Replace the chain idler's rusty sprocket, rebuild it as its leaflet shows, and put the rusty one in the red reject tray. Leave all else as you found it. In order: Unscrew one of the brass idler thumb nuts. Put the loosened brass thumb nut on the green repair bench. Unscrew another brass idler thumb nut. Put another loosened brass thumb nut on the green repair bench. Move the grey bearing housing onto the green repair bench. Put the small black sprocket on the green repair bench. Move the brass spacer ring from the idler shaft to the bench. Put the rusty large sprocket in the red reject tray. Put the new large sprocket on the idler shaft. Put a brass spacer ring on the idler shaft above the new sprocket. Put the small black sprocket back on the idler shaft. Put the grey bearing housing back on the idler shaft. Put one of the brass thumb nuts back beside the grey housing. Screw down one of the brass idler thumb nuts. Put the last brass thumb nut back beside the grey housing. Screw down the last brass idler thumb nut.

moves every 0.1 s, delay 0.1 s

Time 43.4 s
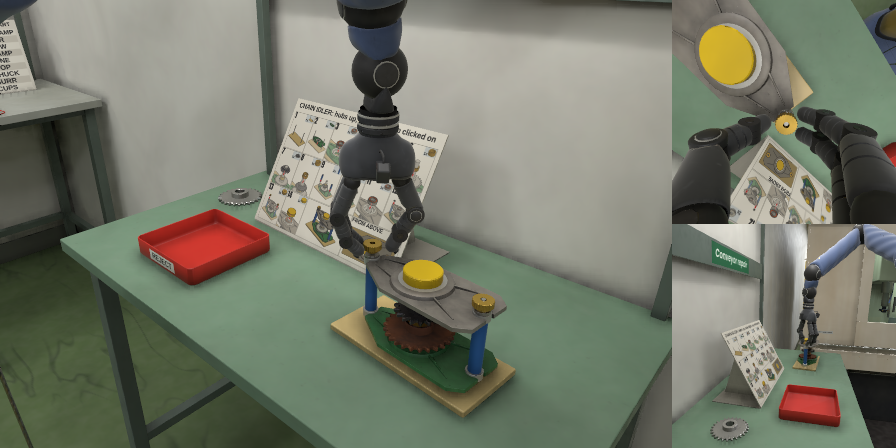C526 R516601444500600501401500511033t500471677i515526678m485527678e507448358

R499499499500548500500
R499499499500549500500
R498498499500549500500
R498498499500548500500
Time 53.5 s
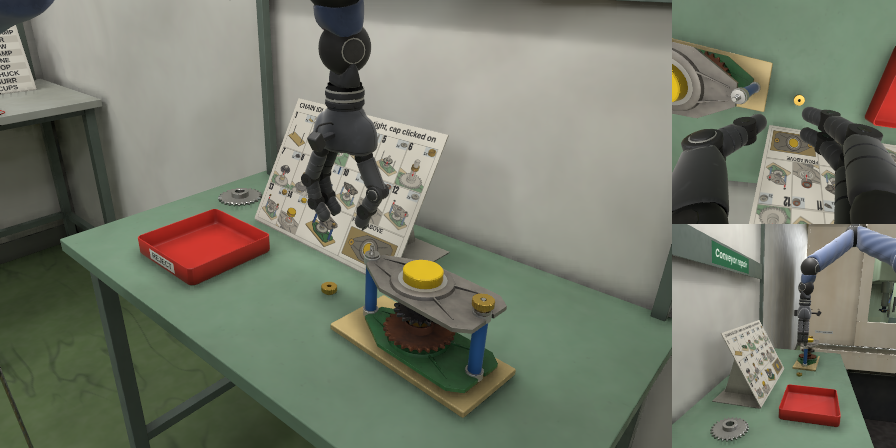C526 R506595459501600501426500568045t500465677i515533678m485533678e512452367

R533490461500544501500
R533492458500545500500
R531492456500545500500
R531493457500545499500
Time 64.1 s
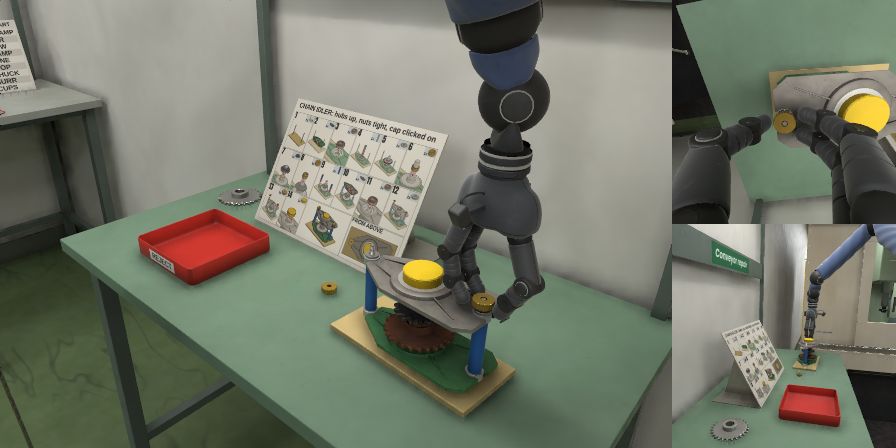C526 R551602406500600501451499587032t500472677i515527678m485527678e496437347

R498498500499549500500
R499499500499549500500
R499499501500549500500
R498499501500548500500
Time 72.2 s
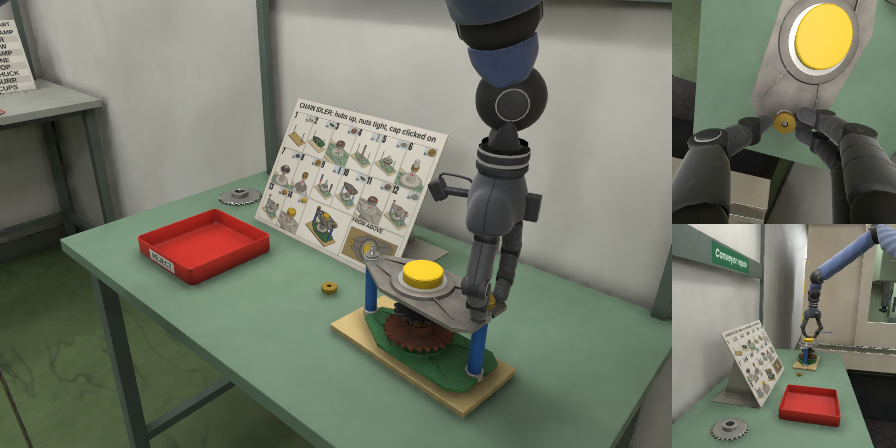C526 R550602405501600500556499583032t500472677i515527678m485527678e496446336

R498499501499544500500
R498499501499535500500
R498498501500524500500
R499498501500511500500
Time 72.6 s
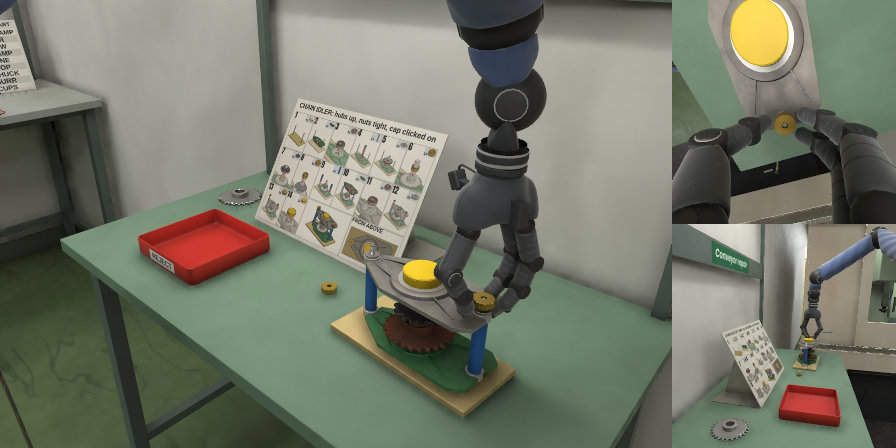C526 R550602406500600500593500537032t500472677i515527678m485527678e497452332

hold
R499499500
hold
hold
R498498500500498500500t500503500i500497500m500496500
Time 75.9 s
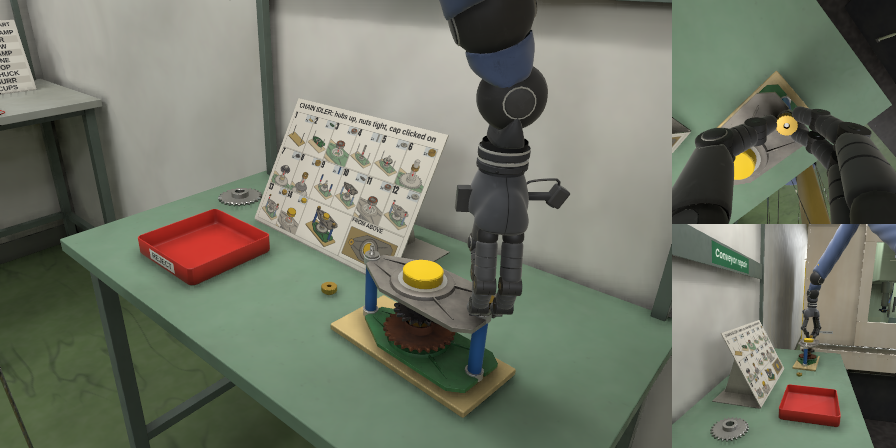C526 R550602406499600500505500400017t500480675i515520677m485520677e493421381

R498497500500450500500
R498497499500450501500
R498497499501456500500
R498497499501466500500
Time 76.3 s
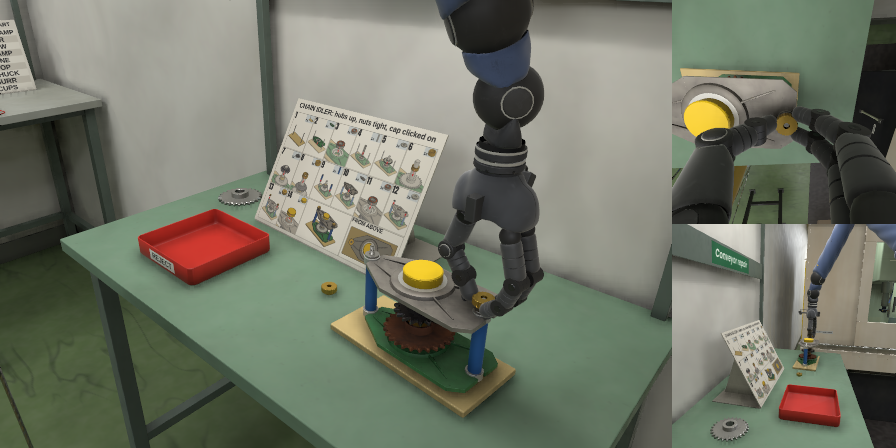C526 R550601406500600499572500431017t500480675i515520677m485520677e492418393

R499497499500479500500
R499497500500491500500
R499497500
hold
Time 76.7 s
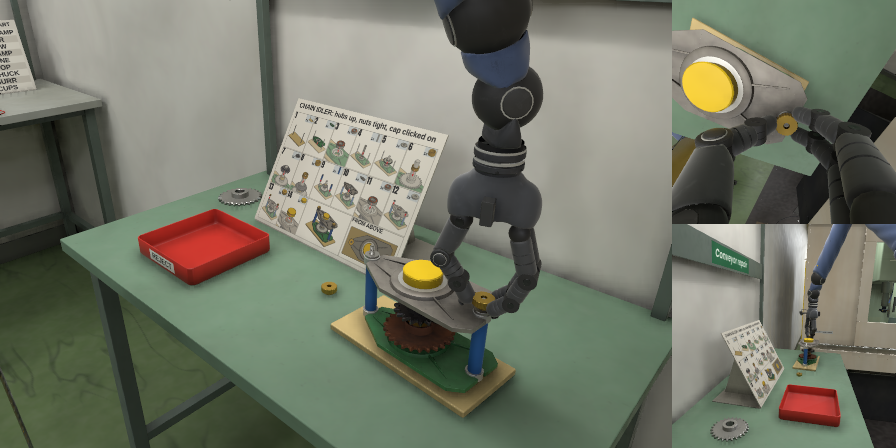C526 R550601406500600499592500460017t500480675i515520677m485520677e492417398

Rt500517494
R499497500500503500500t500508497i500493498m500492498
R500497500500505500500t500500499i500501500m500501500
R500498500501514500500t500499500i500502500m500502500
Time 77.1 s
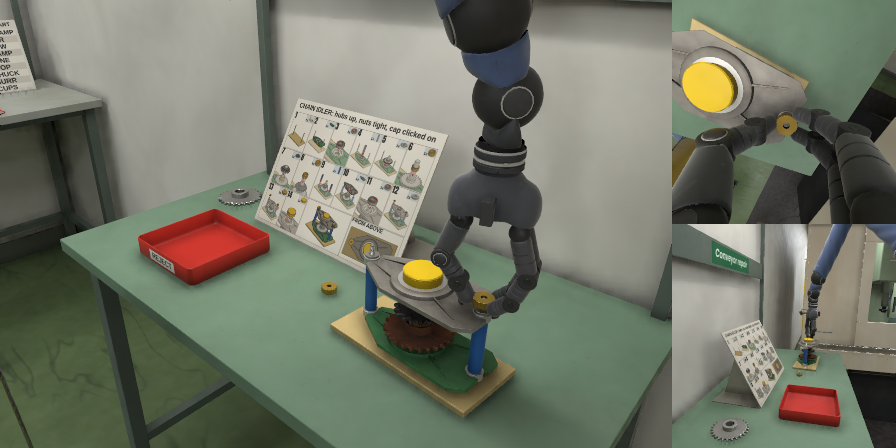C526 R550601406500600499591500458018t500479676i515520677m485521678e492417398

R500498499501525500500t500498500i500503500m500503500
R500498499500537500500t500497500i500504500m500503500
R500499500500546500500
R500499500500550500500t500498500
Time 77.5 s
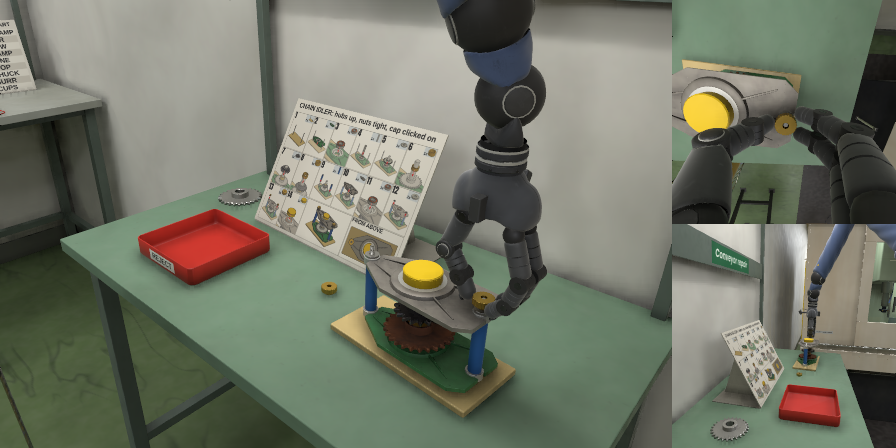C526 R550601406500600500565500424026t500476676i515524678m485524678e492418392

R499499500500551500500t500498500i500502500m500502500
R499499499500551500500t500498500
R499499499500551500500t500498501
R500498499499551500500
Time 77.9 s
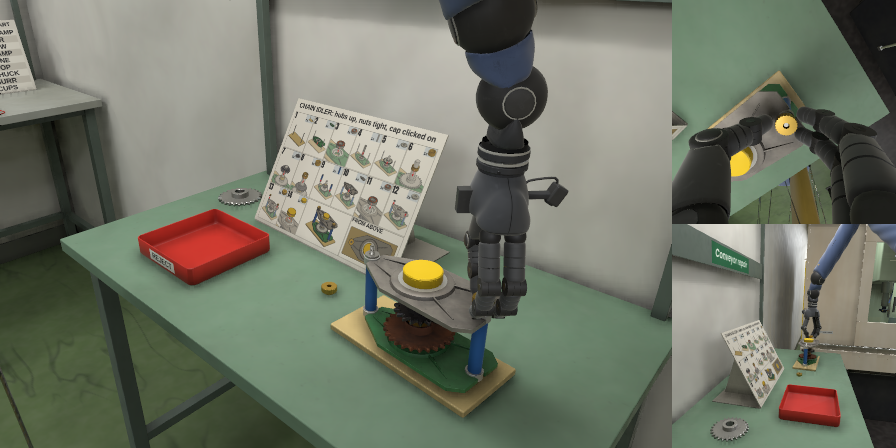C526 R550601406500600501493501400030t500473676i515526678m485526678e493421380

R500498499499551500500
R500499499500550500500t500499500i500501500
R500499498500551500500
R500498498499551500500
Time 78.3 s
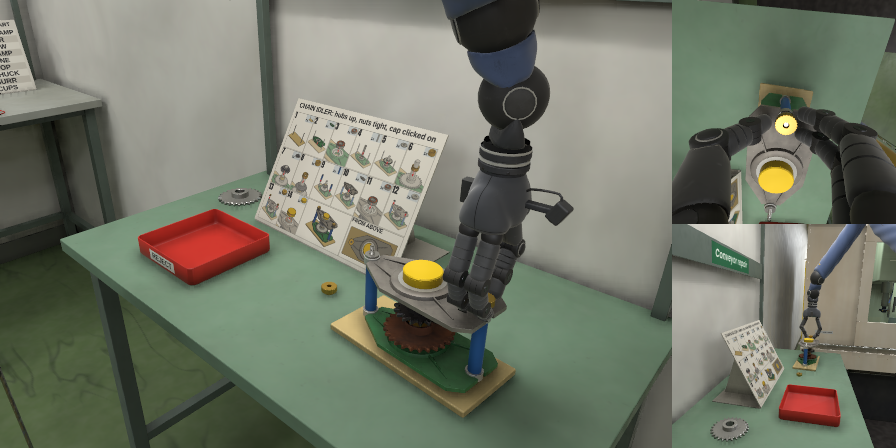C526 R550601406500600501426500433032t500472677i515527678m485526678e494424369

R499498499499551500500
R499498499500551500500
R499499499500551500500
R499499499499551500500
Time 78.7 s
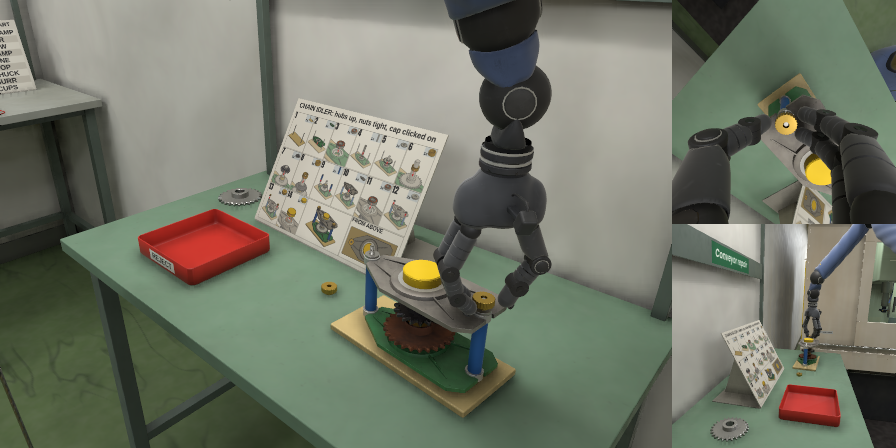C526 R551601406500600501400500504033t500472677i515527678m485527678e495429359

R499499499499550500500
R499498499500549500500
R498498499500548500500
R498498499500548500500
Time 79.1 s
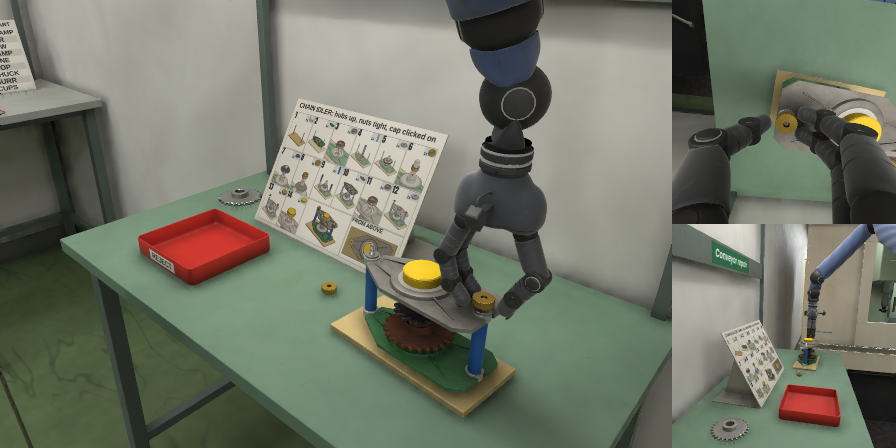C526 R551601406500600501430500572033t500472677i515527678m485527678e495435350

R498499500500548500500
R499499500500549500500
R498498500499549500500
R498498500499549500500
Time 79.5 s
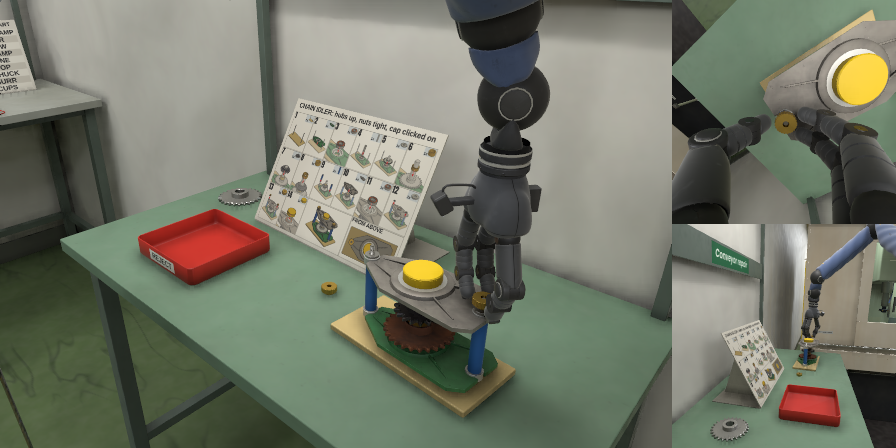C526 R551601405501600500497500600033t500472677i515527678m485527678e495441342

R498499501500548500500
R498499501500548500500
R498499501500549500500
R498499501500547500500
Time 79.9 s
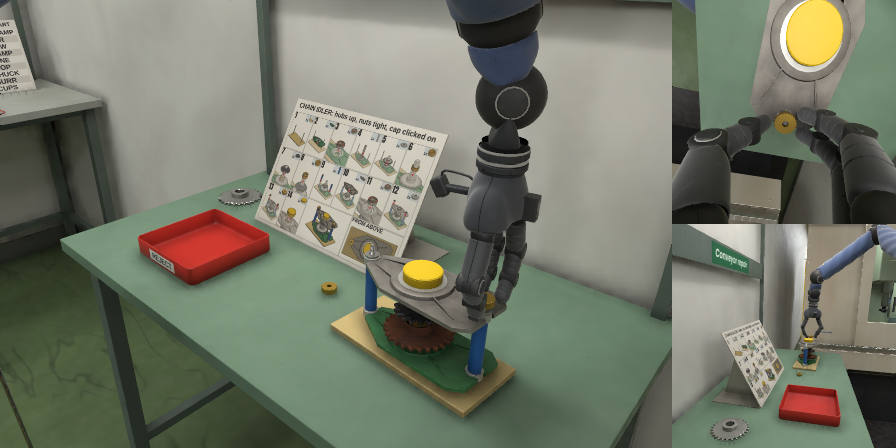C526 R550601405500600500564500577033t500472677i515527678m485527678e496447336

R498499501500539500500
R499499501500529500500
R499499501500516500500
hold
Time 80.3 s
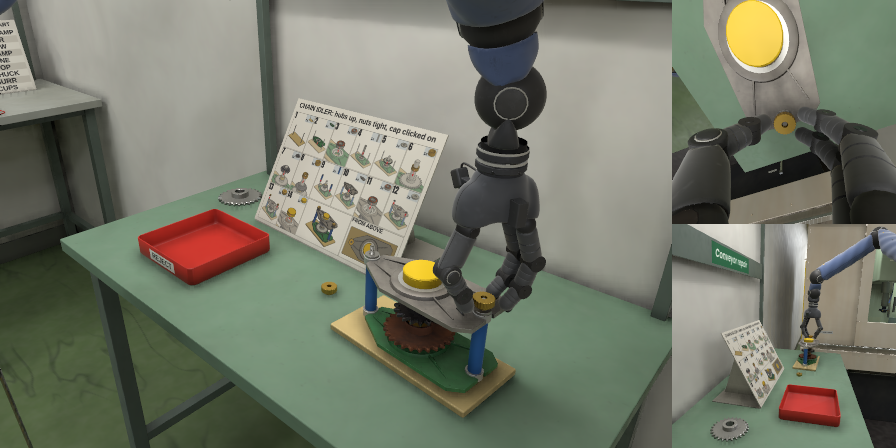C526 R550601405500600500594500533033t500472677i515527678m485527678e497452331

hold
R498498500500498500500t500504500i500497500m500496500
R498498499500496500500t500512500i500489500m500488500
R498499499500489500500
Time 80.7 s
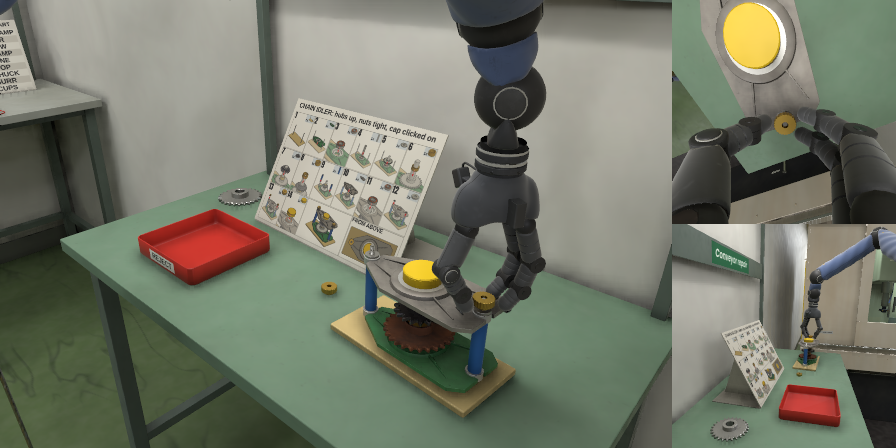C526 R550601405500600500594500534029t500474677i515526678m485525678e497452331

R499499499500481500500t500502500i500494500m500494500
R499499499500468500500t500505498i500498499m500497498
R499499499500456500500t500513494i500491496m500491495
R499499500500451500500t500520491i500485494m500485494
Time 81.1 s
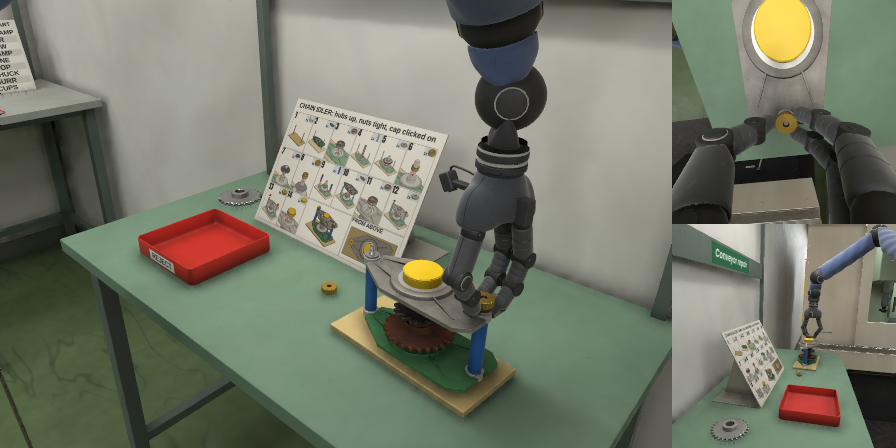C526 R550601405500600500575500566020t500478677i515522679m485520679e496449333

R500499500500450500500t500521491i500483494m500484494e503491515
R500498500500450500500i500483494m500484494
R500498500500450500500
R500498500500450500500
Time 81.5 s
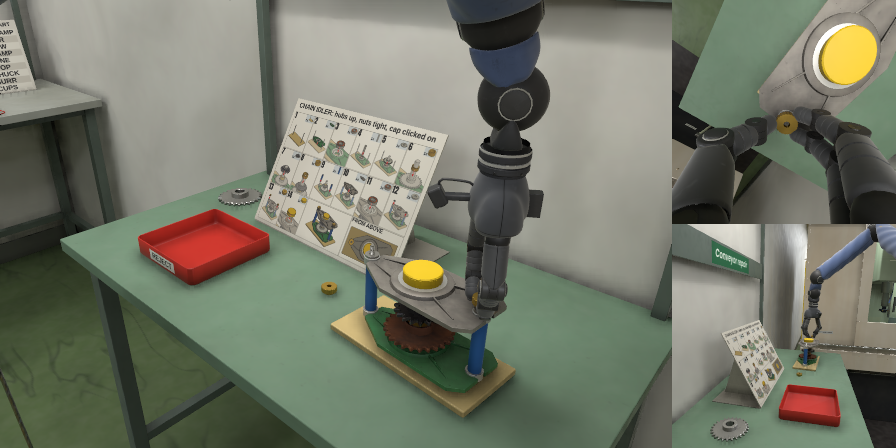C526 R551601405500600500510500600017t500480676i515521678m485519678e496443339

R500498500500450500500
R500498500500450499500
R500498500500450499500
R499498500500450500500
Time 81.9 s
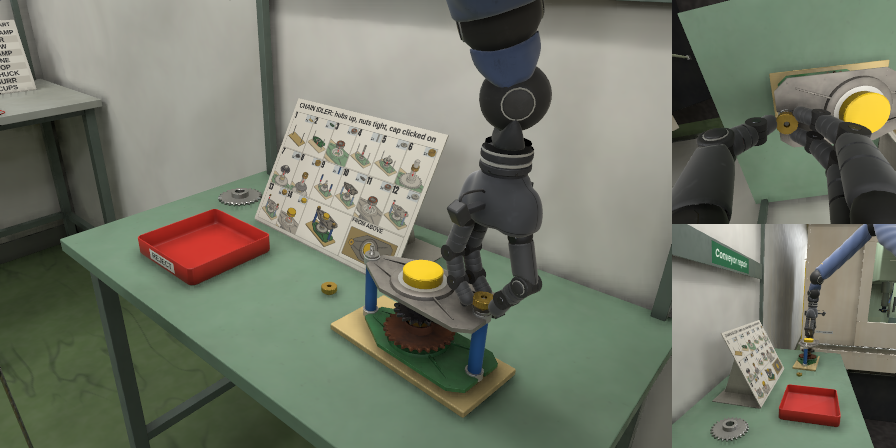C526 R551601405500600500439500579017t500480676i515521678m485519678e495437347

R499498501500450500500
R499498501500451500500
R499498501500451500500
R499498501500450500500
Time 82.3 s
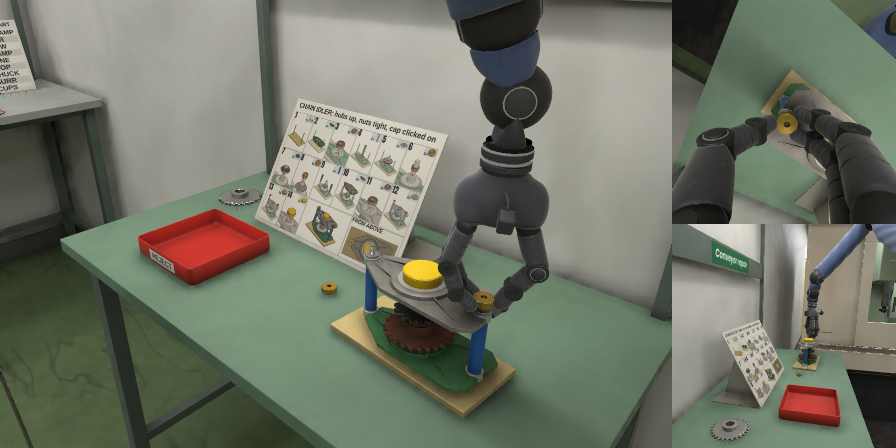C526 R551601406500600500401500516017t500480676i515521678m485518678e495431356

R499498500501449500500
R499498500501450499500
R499498500500451499500
R499497500500450499500
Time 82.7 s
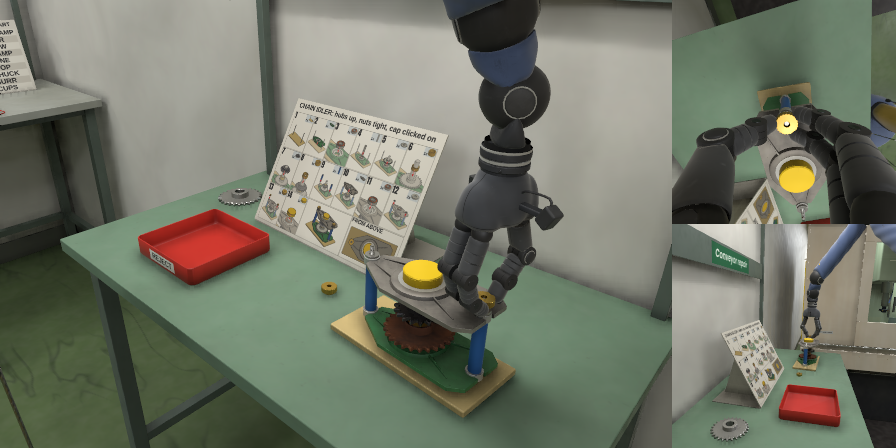C526 R550601406500600500418500443017t500480676i515521678m485518678e495426365

R499497500501450500500
R499497499501450500500
R499497499500450500500
R499497500500450499500
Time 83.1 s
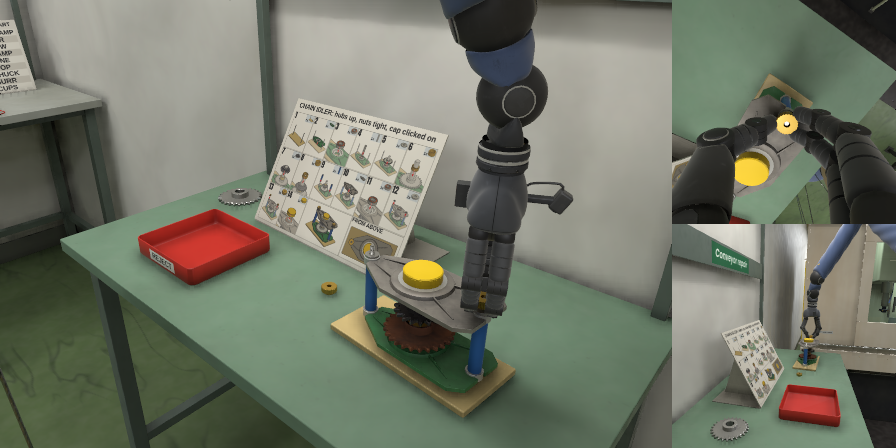C526 R550601406499600500479500402017t500480676i515521678m485518678e494422376

R499498500501450499500
R499498499501450500500
R500497499500450500500
R499497500500450500500
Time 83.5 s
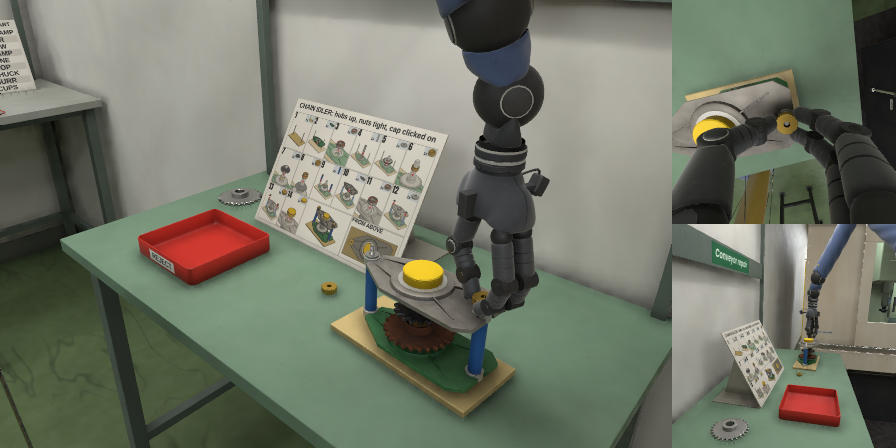C526 R549601406499600499552500414017t500480676i515521678m485518678e493419387

R499498500501457500500
R500498500501467500500
R500497500501480500500
Ri500482493
